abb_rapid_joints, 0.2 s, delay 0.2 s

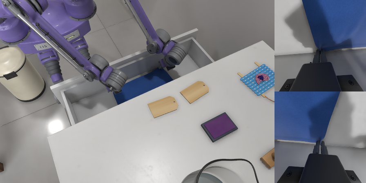R joints -32 56 132 8 103 33, 328 156 532, -45 0 -89, 0 -100 0, 5. L joints 27 52 138 -7 105 -27, 321 439 532, -47 0 -89, 0 -100 0, 4. Torso joints 155. Camera 908 40 1435, -48 20 -85, 44 90 -4
T_ROB_R: MoveAbsJ [-32.4,56.4,131.8,8.3,103.1,33.4], vmax, fine, tool0;
T_ROB_R: g_MoveTo 5.1;
T_ROB_L: MoveAbsJ [26.7,52.2,137.7,-7.5,104.6,-27.4], vmax, fine, tool0;
T_ROB_L: g_MoveTo 3.5;
Set_torso [155.0];

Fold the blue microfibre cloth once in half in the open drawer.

T_ROB_R: MoveAbsJ [-32.0,56.2,132.2,8.1,103.2,32.9], vmax, fine, tool0;
T_ROB_R: g_MoveTo 19.2;
T_ROB_L: MoveAbsJ [26.8,52.6,138.0,-7.4,104.4,-27.4], vmax, fine, tool0;
T_ROB_L: g_MoveTo 0.0;
